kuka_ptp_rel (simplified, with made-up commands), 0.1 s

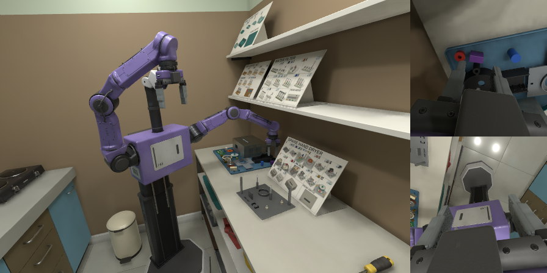R joints 170 8 51 60 59 -164 117, 351 -72 598, 1 0 -100, 0 -100 0, 94. L joints 138 52 -33 57 12 -71 -88, 370 738 97, -1 0 -100, -80 -60 1, 42. Torso joints 785. Base. Camera 975 -497 682, -70 65 -30, 70 71 -8

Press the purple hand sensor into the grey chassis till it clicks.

R: PTP_REL {A1 -0.03, A2 -0.17, A3 -0.05, A4 -0.15, A5 0.16, A6 -0.09, A7 0.07}
L: PTP_REL {A1 -0.24, A2 0.14, A3 0.21, A4 -0.29, A5 0.05, A6 -0.15, A7 0.01}
